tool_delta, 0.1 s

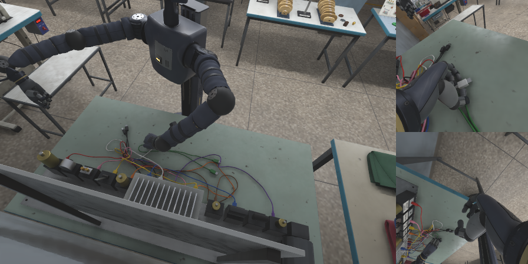R -679 708 619, 84 34 -41, -31 94 15, 10, tips 18 29 107, 18 65 108, 6 43 74, -10 41 66, -22 40 59. L -169 866 517, 12 97 23, 88 1 -48, 14, tips 17 -27 106, 17 -67 107, 6 -44 74, -10 -40 66, -22 -39 59. Base. Camera 862, 4 82 57, 100 -5 0

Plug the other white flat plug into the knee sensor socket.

R500500500t500500499i500501500m500500500r500500500l500500500 L500500500500500500493t500495500i500504500m500500500r500500500l500500499
